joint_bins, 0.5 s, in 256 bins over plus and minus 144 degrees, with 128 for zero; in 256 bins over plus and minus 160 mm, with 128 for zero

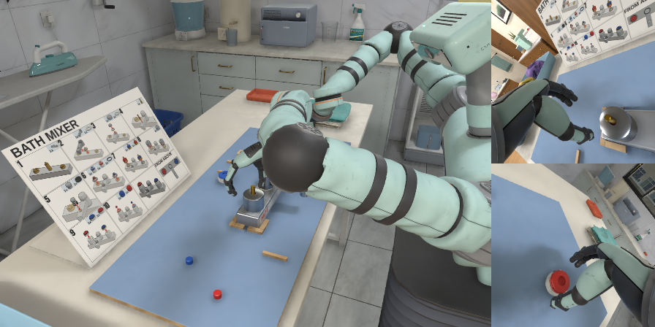R joints 134 77 -122 124 -137 99 -82, 512 -299 57, 0 0 -100, 54 -84 0, 65, tips 13 1 105, 20 78 105, 6 78 105. L joints 125 55 -90 109 122 -122 163, 547 128 130, 0 0 -100, -73 -68 0, 53, tips 13 -6 105, 20 -71 105, 5 -72 105. Torso joints 129. Base. Camera 264 759 587, 36 -79 -50, -92 -40 -3

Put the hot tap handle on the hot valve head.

123 126 128 127 126 125 133 174 128 130 128 128 126 128 127 127 128 118 144 134 138 118 133 115 127 128 123 128 128 132 128 128 132 128 132 128 128 128
